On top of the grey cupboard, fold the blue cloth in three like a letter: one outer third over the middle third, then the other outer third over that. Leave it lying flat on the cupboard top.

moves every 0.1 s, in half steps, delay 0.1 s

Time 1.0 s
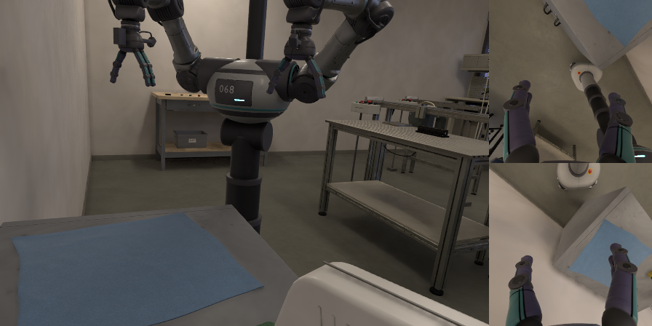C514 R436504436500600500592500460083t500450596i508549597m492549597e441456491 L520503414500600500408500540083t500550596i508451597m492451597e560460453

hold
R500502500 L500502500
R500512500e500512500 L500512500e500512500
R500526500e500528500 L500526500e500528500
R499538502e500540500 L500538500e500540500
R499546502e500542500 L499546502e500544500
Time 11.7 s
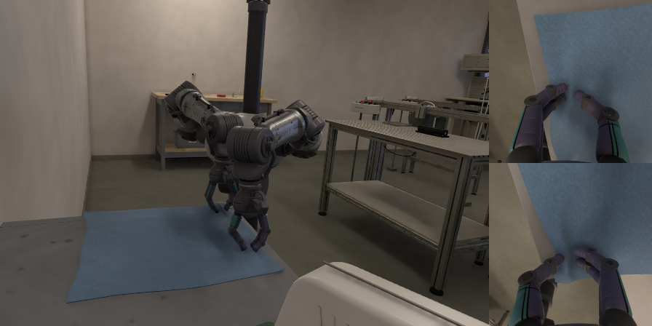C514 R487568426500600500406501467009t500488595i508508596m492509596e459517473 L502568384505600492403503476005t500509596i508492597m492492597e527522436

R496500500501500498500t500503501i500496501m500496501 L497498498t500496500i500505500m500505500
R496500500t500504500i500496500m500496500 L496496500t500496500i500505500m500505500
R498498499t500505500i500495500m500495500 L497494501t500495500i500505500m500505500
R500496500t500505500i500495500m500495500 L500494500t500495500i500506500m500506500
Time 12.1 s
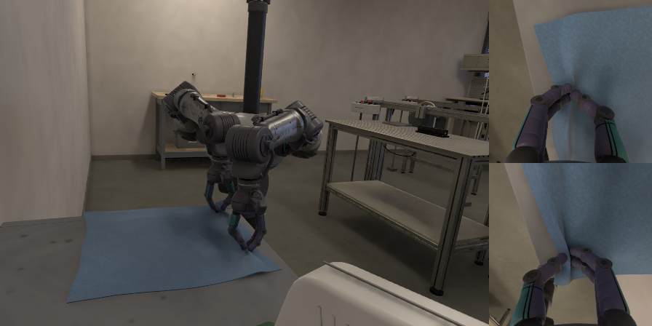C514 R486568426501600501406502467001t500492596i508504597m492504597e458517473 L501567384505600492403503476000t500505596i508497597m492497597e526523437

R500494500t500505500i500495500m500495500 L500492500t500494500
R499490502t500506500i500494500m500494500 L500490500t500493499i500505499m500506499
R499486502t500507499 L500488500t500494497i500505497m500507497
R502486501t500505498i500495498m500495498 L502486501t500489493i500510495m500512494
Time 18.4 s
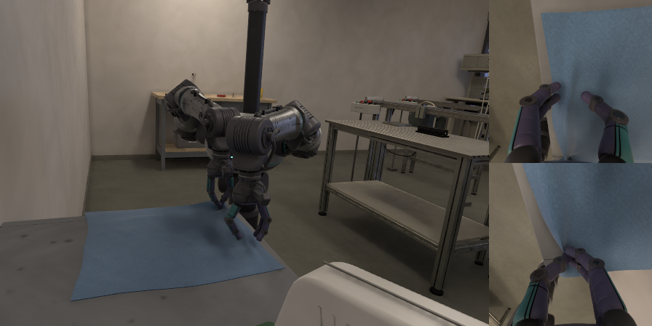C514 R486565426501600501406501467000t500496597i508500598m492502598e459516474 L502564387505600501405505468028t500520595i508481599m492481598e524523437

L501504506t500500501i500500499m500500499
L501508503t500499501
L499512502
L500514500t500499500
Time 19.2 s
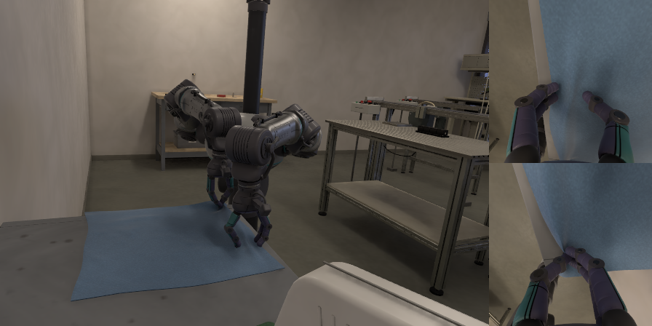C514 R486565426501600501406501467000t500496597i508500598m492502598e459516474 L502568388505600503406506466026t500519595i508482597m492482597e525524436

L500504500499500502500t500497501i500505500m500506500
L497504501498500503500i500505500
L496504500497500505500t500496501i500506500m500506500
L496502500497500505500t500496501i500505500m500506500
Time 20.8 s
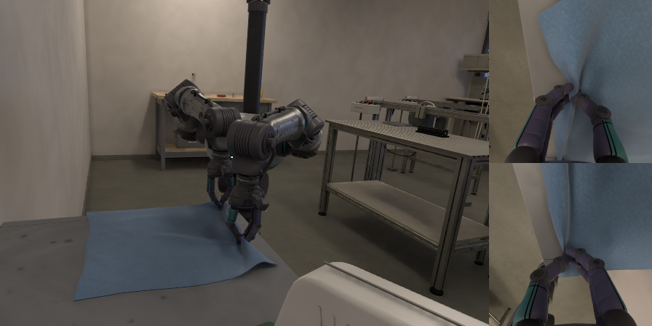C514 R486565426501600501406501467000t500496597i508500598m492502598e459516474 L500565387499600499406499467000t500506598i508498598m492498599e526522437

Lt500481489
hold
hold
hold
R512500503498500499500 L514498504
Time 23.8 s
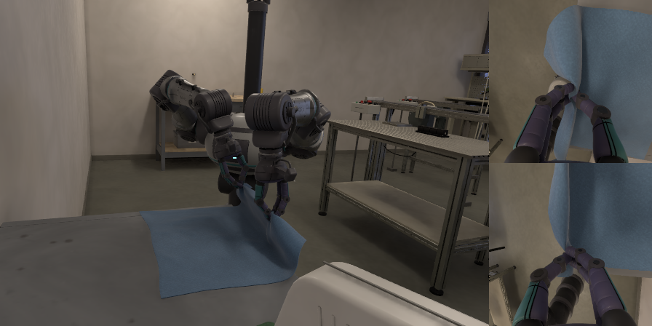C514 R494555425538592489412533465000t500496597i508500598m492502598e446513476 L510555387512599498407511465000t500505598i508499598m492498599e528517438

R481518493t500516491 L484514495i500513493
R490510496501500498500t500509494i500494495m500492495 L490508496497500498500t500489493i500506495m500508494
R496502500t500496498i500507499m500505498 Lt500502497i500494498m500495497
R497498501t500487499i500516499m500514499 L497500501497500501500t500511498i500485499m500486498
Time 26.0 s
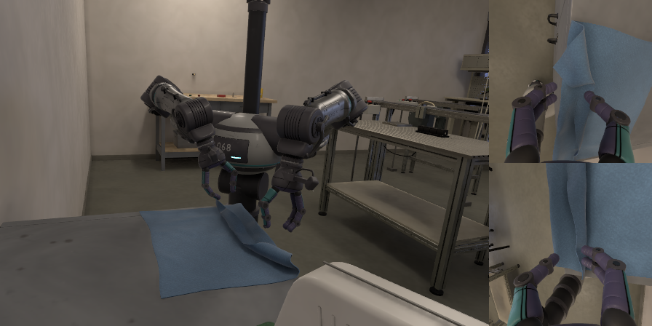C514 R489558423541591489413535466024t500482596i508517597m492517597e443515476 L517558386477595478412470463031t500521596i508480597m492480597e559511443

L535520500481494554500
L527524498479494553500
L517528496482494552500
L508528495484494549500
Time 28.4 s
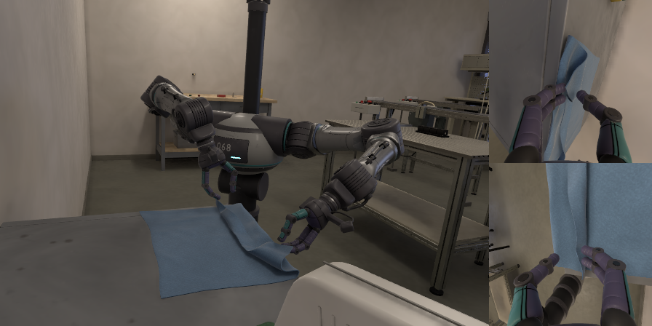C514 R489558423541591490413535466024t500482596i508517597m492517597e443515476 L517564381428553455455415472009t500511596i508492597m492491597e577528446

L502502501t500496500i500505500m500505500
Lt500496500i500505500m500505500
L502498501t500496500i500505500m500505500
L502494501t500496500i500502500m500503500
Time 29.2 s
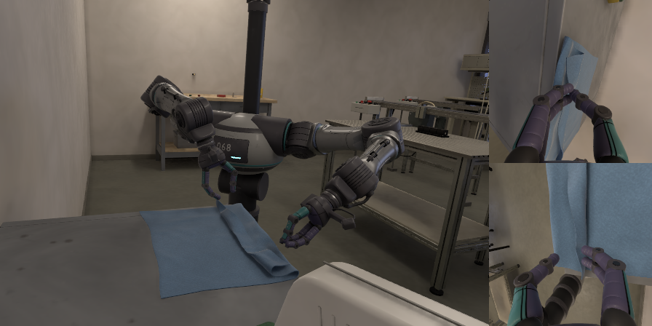C514 R489558423541591490413535466024t500482596i508517597m492517597e443515476 L518562380428553455455415472000t500504596i508499597m492499597e577528446

Lt500497499i500503499m500503499
hold
Rt500502500i500498500m500498500 L498500499499500497500
R503498499498498503500t500505500i500495500m500495500 L496500500502500485500
R507500497496496507500t500508500i500495500m500495500 L493498500505500473500e475468491
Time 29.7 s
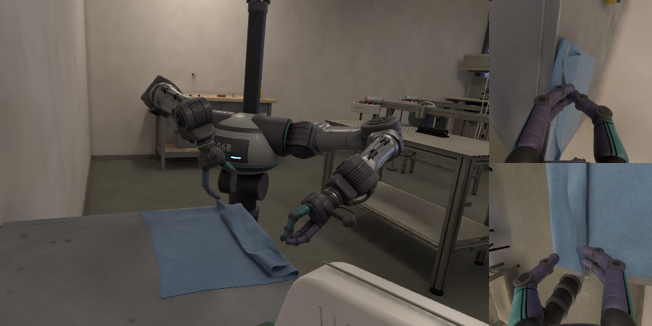C514 R489558423541591489413535466023t500482596i508517597m492517597e444515476 L518562380429555455453416471000t500504596i508499597m492499597e575526446

R508500495493496512500t500505500i500495500m500495500 L493496500507500466500
R511500493491496515500t500505500i500495500m500495500 L494498499506500464500
R514500492488494519500t500504500i500495500m500495500 L494498499507500462500
R514504492487492520500t500504499i500497499m500497499 L493498500507500462500
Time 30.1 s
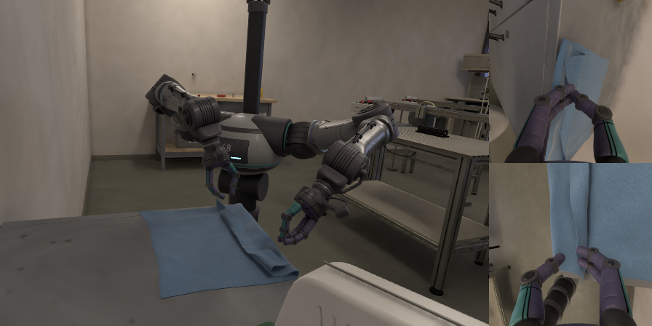C514 R491558422532593485411525461010t500489596i508511597m492511597e449513476 L516562380445573458434432468000t500504596i508499597m492499597e567517444

R515504491487492520500t500501500i500499500m500499500e528500496 L493498500506500464500
R517506492487494520500t500503499i500497499m500497499 L491498499506500464500
R517508492487494520500t500507497i500494498m500494498 L491498499506500464500
R514508492487494520500t500501500i500499500m500499500 L493498500506500464500e449488492
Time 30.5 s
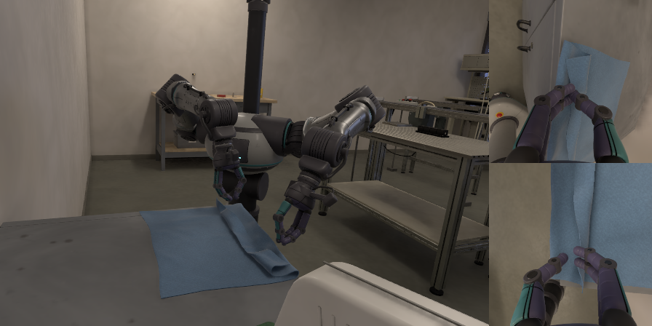C514 R494559420519596478411507455004t500493595i508508596m492508596e456513475 L515562380467587462418454465000t500504596i508499597m492499597e556510442

R511508493488492519500t500498501 L493500500508500465500
R510508495488492519500 L491500499508502465500
R507510497488494519500 L493500500506502464500
R502510501491496515500 L497500501506500464500
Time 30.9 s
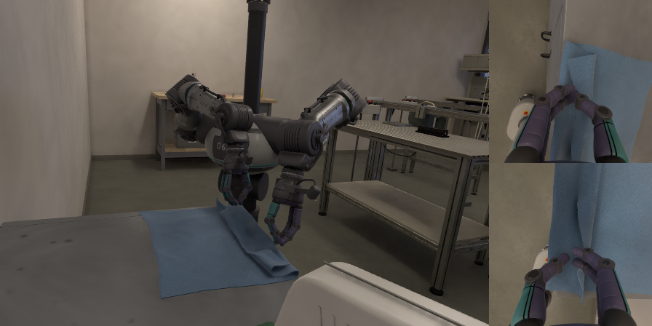C514 R496561418506595470414490450003t500493596i508507596m492507596e462513476 L514562380491594467409479464000t500504596i508499597m492499597e544510441

R499506502493496512500 L499500502506500464500
R500506500495498509500 L496502502507500466500
R502516501 L497512501504500479500
R502524501e494512494 L499524502
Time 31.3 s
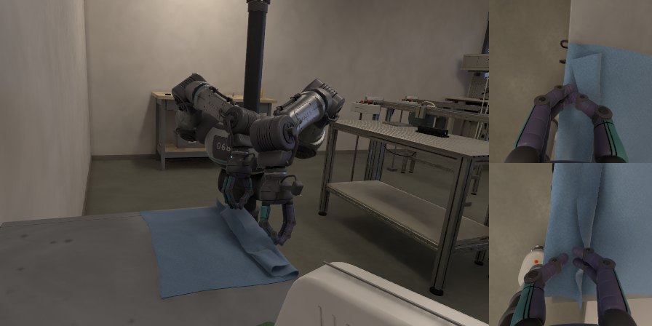C514 R496563418500594465416481449004t500492596i508507596m492507596e463512476 L514562380515595471407504464000t500504596i508499597m492499597e534512440

R500526500e492516490 L497526501
R499524502t500498500i500502500m500502500e493514493 L494524499500500500500i500502499m500502499
R497514501t500496500i500504500m500504500 L492514498t500499499i500500499m500500499
R497508498t500496501i500502500m500502500 L492506498t500499500i500499500m500499500
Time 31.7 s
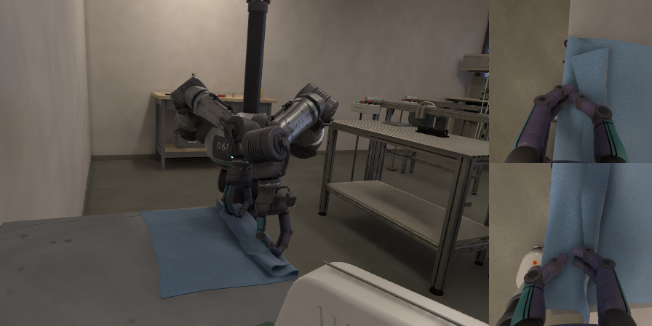C514 R496568418500594465416481449003t500493594i508509596m492508596e462515475 L513567380516594471407505464000t500504596i508499597m492499596e533514439

R493506496t500491502i500504500m500506501 L493504496t500504500i500494500m500494500
R493504496i500502500 L495504497t500502500i500497500m500496501
R493506496501498498500t500487502i500505500m500510501 L495502497t500505500i500494500m500493501
R493506496500498496500t500490502i500502500m500506501 L492502498t500502500i500498500
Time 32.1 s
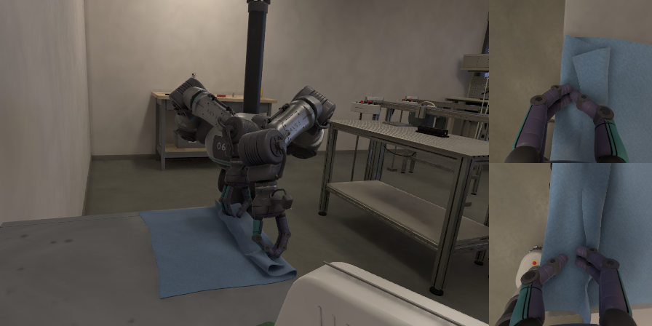C514 R495568418500594465416481449010t500490594i508511596m492512596e461515475 L512568379516594471407505464000t500506596i508495597m492496596e532515438

R493506496501500494500t500486502i500505500m500505500 L493502496t500504500i500495500m500491501
R493506496501500494500t500487503i500503500m500501500 L495502497t500502500i500498500
R493506496501500494500t500484502i500506500m500504500 L495504497499500502500t500505500i500495500m500491501
R495506497501500494500i500503500m500502500 L495502497t500502500i500498500m500493501
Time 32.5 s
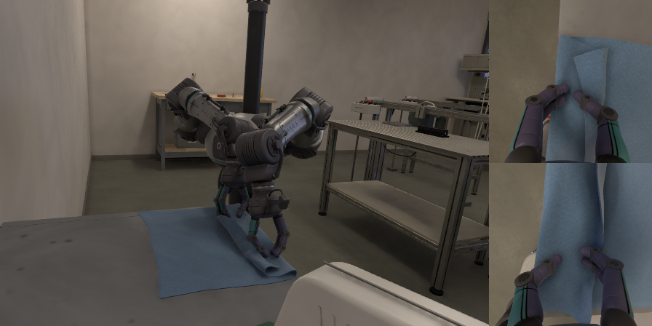C514 R494568417505594466416485448021t500484595i508516597m492517597e458515474 L510568379516594471407505464007t500509596i508491597m492490596e531516438

R495508497t500482501i500506500m500505500 L495502497499500502500t500505500i500495500m500490501
R497508498501500498500t500485502i500503500m500502500 L495502497t500503500i500497500m500492501
R497508498501500498500t500482501i500505500m500505500 L495502497499500502500t500506500i500494500m500490501
R498508496502498497500i500503500m500503500 L495502497t500503500i500497500m500493501
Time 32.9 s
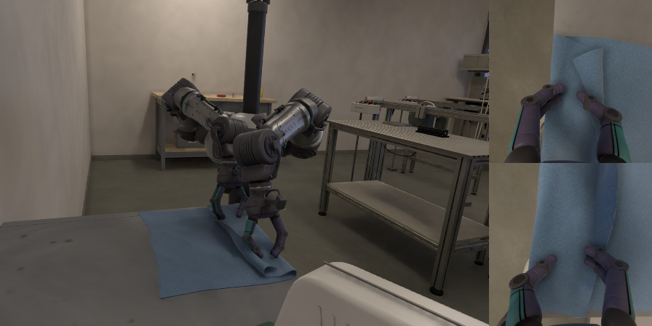C514 R492568416508594466415489449032t500477595i508521597m492521597e456516474 L509568378515594470407504464018t500514596i508487597m492483596e530516438

R498508496t500480500i500505500m500506500 L497502498t500505500i500495500m500490501
R497508498501500498500t500484500i500503500m500503500 L497502498t500503500i500497500m500493501
R497508498t500482499i500505500m500505500 L495502497499500502500t500506500i500494500m500490501
Rt500484498i500505500m500505500 L494502499t500503500i500497500m500493501
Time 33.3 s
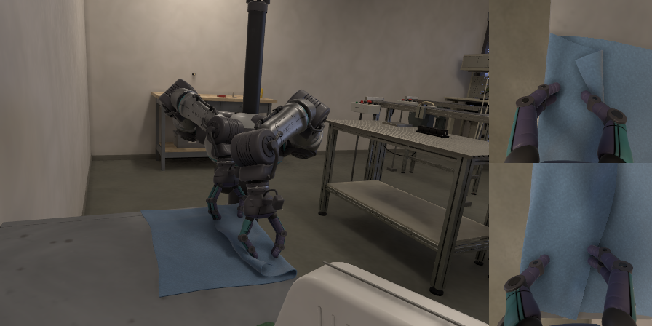C514 R491568415511594467415491448048t500466595i508526597m492526597e455516474 L508568378515594470407503464029t500519596i508482597m492477596e529517438

R499508497502500501500t500484497i500508500m500508500 L497502498t500505500i500495500m500491501
R498508496t500491499i500504500m500504500 L497502498i500497500m500495501
R495506497500500500500t500494499i500506500m500506500 L495502497t500506500i500494500m500492500
R493504496t500500501i500503500m500505500 L495502497t500503500i500497500m500496500
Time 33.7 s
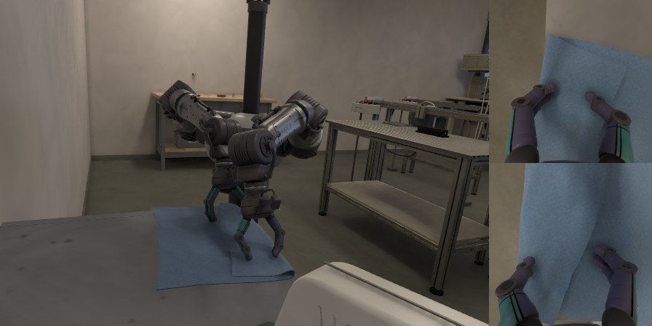C514 R491568415511594467415492449067t500452593i508531597m492530596e455517474 L507568378515594470407503464037t500523596i508478597m492472597e528518438

R493504496501498498500t500500501i500506500m500510500 L495502497499500502500t500505500i500494500m500494500
R493504496t500505502i500502500m500509500 L495502497t500503500i500497500m500497500
R493504496501500498500t500505502i500504500m500513500 L493502496t500506500i500494500m500494500
R493504496t500508503i500502500m500511499 L493502496t500503501i500497500m500497501
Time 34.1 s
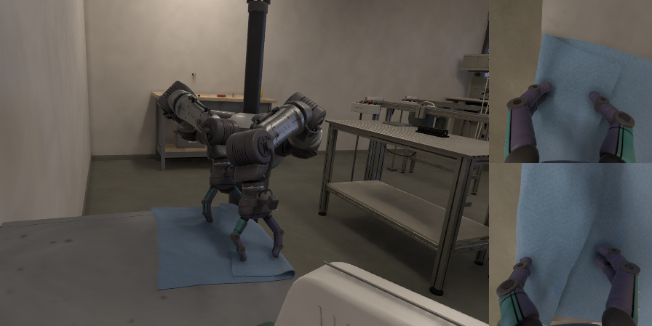C514 R490568414512594468415493448073t500450594i508536597m492533597e454518473 L506568377514594469407502464047t500528596i508473597m492467596e527519438

R493504496t500506503i500505500m500515498 L495502497t500505500i500495500m500496500
R493504496t500503503i500508500m500512498 L495502497t500502500i500497500m500499501
R495504497t500505503m500504500 L495502497t500506500i500495500m500497500
Rt500507504i500504500m500498501 L495502497t500505500i500497500m500499501
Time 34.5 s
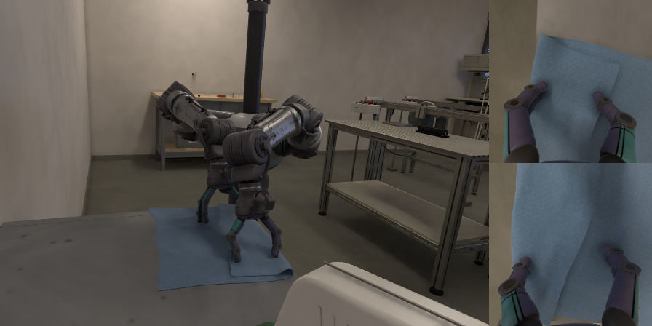C514 R488568414513594468415494448083t500448594i508543597m492549595e453518473 L505568377515594469407502463055t500532596i508468597m492462597e525520438

Rt500510504 L494502499t500508500i500495500m500497500
R500502500t500511504m500497501 L492500498t500511499i500493500m500495500
R498490499t500512504 L495486497t500515498i500490500m500491499
R498478499499500502500t500513503 L498474499t500516497i500489500m500488499
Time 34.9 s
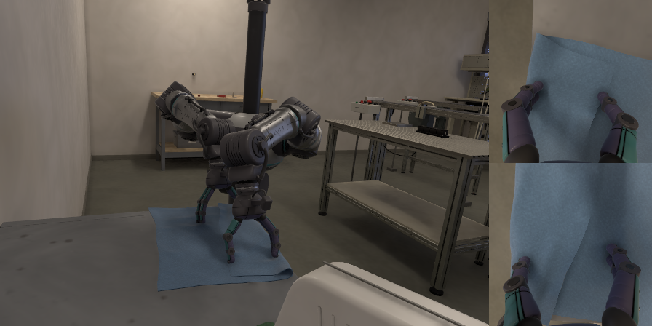C514 R488568414513594468415494448083t500450595i508545597m492545597e453518473 L503568376514594469407502464071t500541596i508462597m492457597e524521438

R500480500 L500478500499500502500t500507500m500494500
Rt500498499 Lt500500501m500501501
Rt500495498
R500498500t500494499 Lt500497501
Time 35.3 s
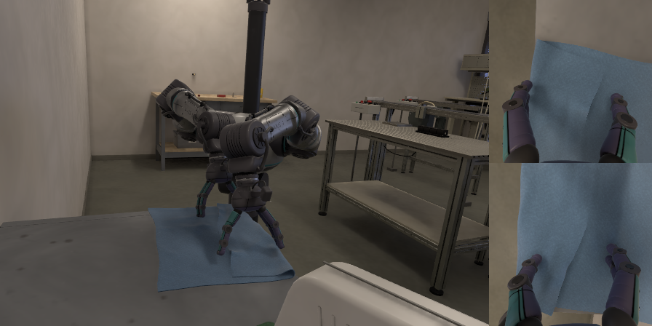C514 R488565413513594468415494448075t500459597i508545597m492545597e453517474 L503564376514594469407502464083t500551595i508452597m492450597e524520438

Rt500499499i500499500m500498500
R502496501502502501500t500504500i500495500m500495500
R501494503506506501500t500508500i500492500m500492500
R500492504508510502500t500510500i500490500m500490500
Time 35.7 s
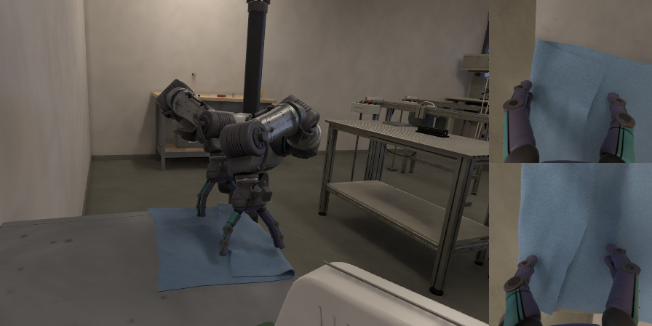C514 R488564413512594469414494449072t500458596i508542597m492542597e454517474 L503564376514594469407502464083t500549596i508452597m492452597e524520438

R499488509511512502500t500509500i500489500m500489500
R501488514512514503500t500507500i500489500m500489500
R500490519514516504500t500505500i500489500m500488500
R499492521514516504500t500505500i500489500m500488500
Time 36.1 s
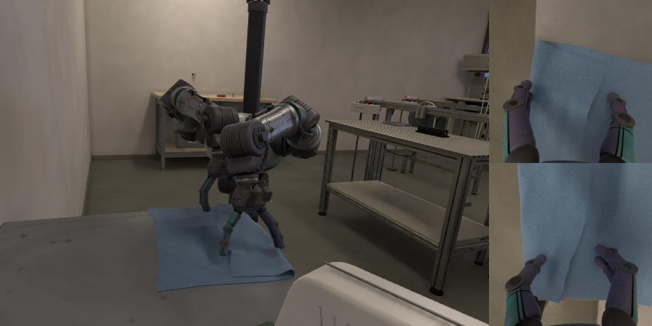C514 R488562416507597476410496457050t500468597i508529597m492529597e457516474 L503564376514594469407502464083t500549596i508452597m492452597e524520438

R498494522514516504500t500506500i500495500m500495500
R500496523514516504500t500507500i500495500m500495500
R500498523513516506500t500508500i500496500
R501502522514516504500t500501499i500497499
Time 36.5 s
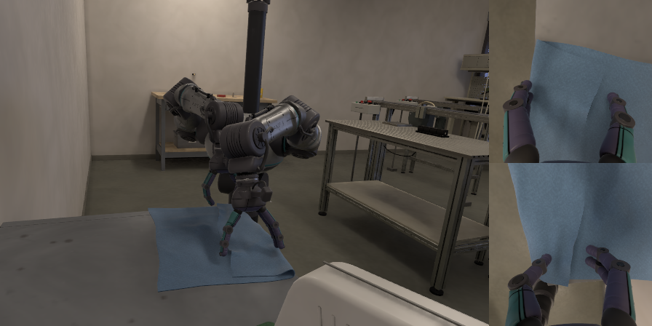C514 R488561421502599485405497468035t500475597i508522597m492521597e459515475 L503564376514594469407502464083t500549596i508452597m492452597e524520438

R500504519514516504500t500506498i500493498m500493498
R499506513512514503500t500503500i500499500m500499500
R499508509510512504500t500505499i500497500m500497499
R500506504508510502500t500501501i500502501m500502501
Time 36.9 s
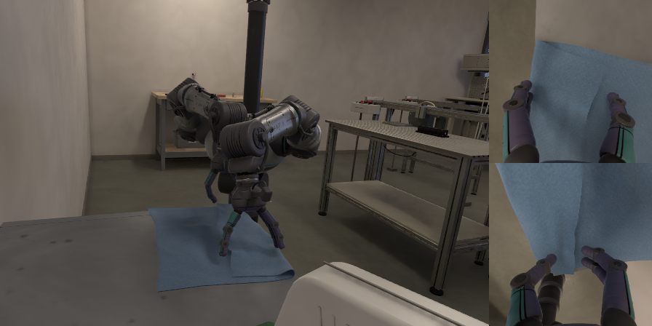C514 R488562424498600495402497478026t500480596i508517596m492517596e461516474 L503564376514594469407502464083t500549596i508452597m492452597e524520438

R501506503506506501500
R501514503
R499520502
R500520500m500501500
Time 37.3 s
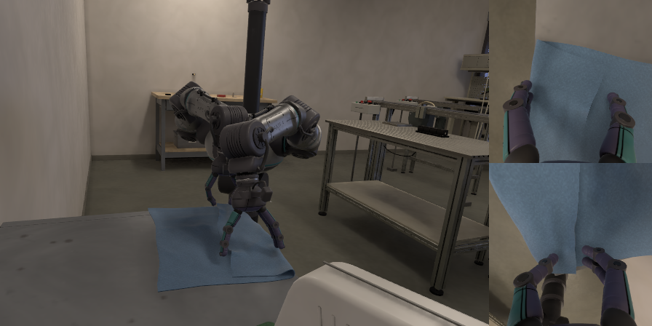C514 R488565425497600499402497482026t500481596i508518597m492518597e461518474 L503564376514594469407502464083t500549596i508452597m492452597e524520438

R500516500
R500510500
R500508500
hold
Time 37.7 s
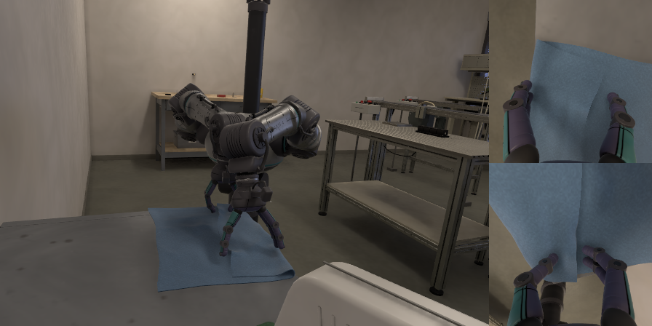C514 R488568425497600498402497482027t500481596i508519597m492519597e461519473 L503564376514594469407502464083t500549596i508452597m492452597e524520438

hold
Rt500499500
hold
Rt500502500i500498500m500498500
R502504501501502503500t500504500i500495500m500494500
R504502500500502504500i500495500
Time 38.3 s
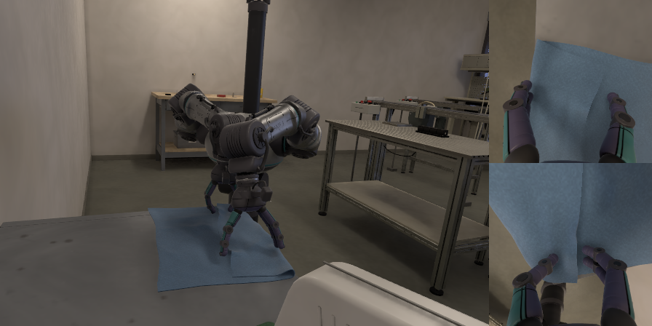C514 R488568425497600498402497482024t500482596i508517597m492517597e462519473 L503564376514594469407502464083t500549596i508452597m492452597e524520438

R504502500t500504501i500495500m500494500
R504504500t500504501i500495500m500494500
R506504501t500504501i500495500m500494500 L500498500
Rt500505500i500495500m500494500
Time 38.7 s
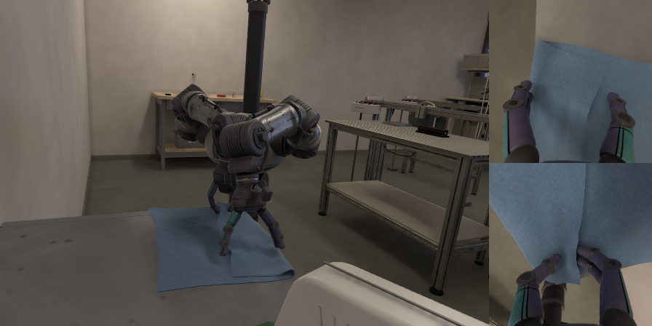C514 R489568425496600498402495483014t500486596i508512597m492511597e463519473 L503564376514594469407502464083t500549596i508452597m492452597e524520438

R504504500497498501500t500505500i500494500m500494500
R506504501t500505500i500494500m500494500e494502499
R505502503500500500500i500494500m500494500
R503502502t500504500i500494499m500493499
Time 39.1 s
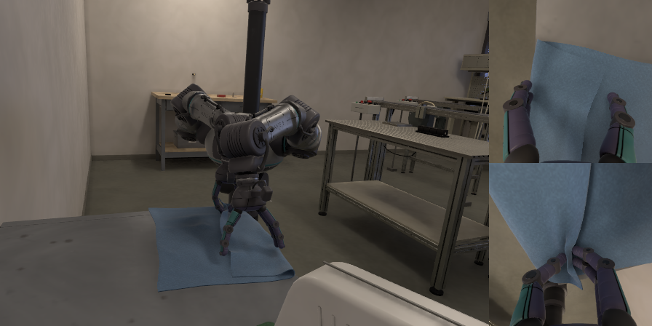C514 R490568425496600497402495482003t500492596i508506597m492506598e462519473 L503564376514594469407501464083t500549596i508452597m492452597e524520438

R504502500t500504500i500494499m500493499
Rt500505500i500494499m500493499
R502500501t500505500i500494500
R502498501498500499500t500503499i500497499m500495498
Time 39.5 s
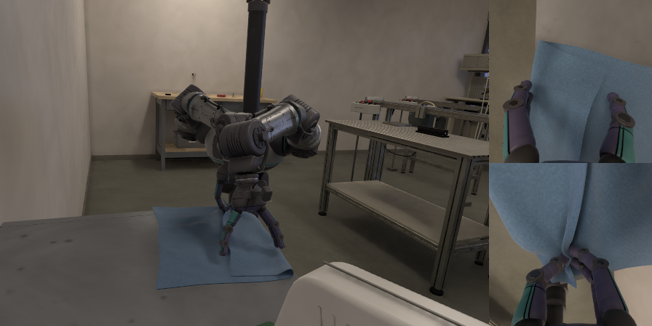C514 R490567425496600497402495482000t500493597i508502598m492503599e463519473 L503564376514594469407502464083t500549596i508452597m492452597e524520438

R502496501493500496500t500510495i500491496m500489495
R499492502490498494500t500515492i500487493m500485493
R497488501491500495500t500517491i500486493m500484492
R498486499497500498500m500485492
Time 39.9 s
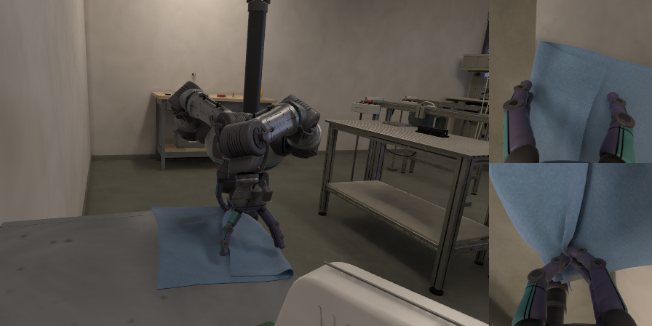C514 R490566425499600492402497482000t500494597i508501598m492501598e460516474 L503564376514594469407502464083t500549596i508452597m492452597e524520438

Ri500487493
hold
R499498502
hold
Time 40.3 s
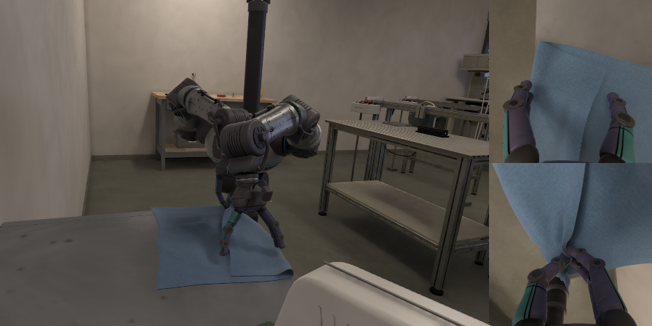C514 R490565425499600492402498482000t500494597i508501598m492501598e460515474 L503564376514594469407502464083t500549596i508452597m492452597e524520438

hold
R500500500
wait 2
R494498499503496499500
R488496497503494499500
